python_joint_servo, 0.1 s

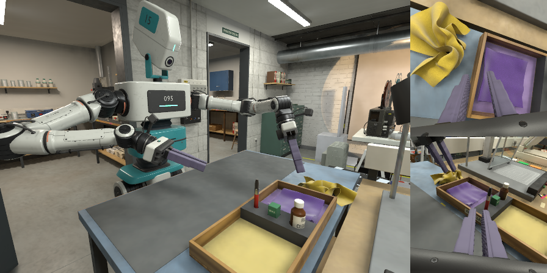R joints 37 70 -57 138 -165 33 55, 480 -124 152, 76 55 -34, 59 -81 0, 11. L joints 80 35 -74 74 74 -69 -118, 669 186 101, 42 -21 -88, 33 -87 36, 32. Torso joints 374. Base. Camera 892 -532 364, -68 70 -20, 72 70 -1
right.servo_j([0.645, 1.219, -0.990, 2.413, -2.871, 0.584, 0.966])
right.gripper.move(0.011)
left.servo_j([1.392, 0.616, -1.300, 1.298, 1.287, -1.208, -2.058])
left.gripper.move(0.032)
torso.move(0.374)
base.move(0.000, 0.000, 0.000)

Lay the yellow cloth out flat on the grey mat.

right.servo_j([0.646, 1.219, -0.990, 2.413, -2.871, 0.585, 0.966])
left.servo_j([1.387, 0.636, -1.286, 1.322, 1.270, -1.232, -1.892])
